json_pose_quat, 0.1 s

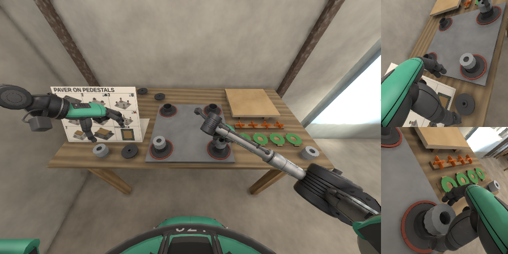R 467 -149 78, 0 0 -100, 54 -84 0, 77, tips 15 1 124, 24 92 126, 7 92 125, -10 41 65, -22 40 58. L 401 298 232, 0 0 -100, -71 70 0, 84, tips 15 2 124, 23 -96 126, 6 -96 125, -10 -40 66, -21 -39 59. Base. Head 0 45. Camera 108 0 586, 66 0 -75, 0 -100 0
{"right": {"position": [0.467, -0.149, 0.078], "rotation": [0.000, -0.959, -0.282, 0.001], "gripper": 0.077, "thumb": [0.015, 0.001, 0.124], "index": [0.024, 0.092, 0.126], "middle": [0.007, 0.092, 0.125], "ring": [-0.010, 0.041, 0.065], "little": [-0.022, 0.040, 0.058]}, "left": {"position": [0.401, 0.298, 0.232], "rotation": [0.000, -0.386, 0.922, -0.002], "gripper": 0.084, "thumb": [0.015, 0.002, 0.124], "index": [0.023, -0.096, 0.126], "middle": [0.006, -0.096, 0.125], "ring": [-0.010, -0.040, 0.066], "little": [-0.021, -0.039, 0.059]}, "base": [0.000, 0.000, 0.000], "head": [-0.001, 0.785]}

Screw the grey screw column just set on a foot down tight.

{"right": {"position": [0.467, -0.150, 0.078], "rotation": [0.000, -0.943, -0.333, 0.001], "index": [0.023, 0.092, 0.126], "ring": [-0.010, 0.041, 0.067], "little": [-0.021, 0.040, 0.058]}, "left": {"thumb": [0.015, 0.003, 0.124], "middle": [0.006, -0.097, 0.125]}}
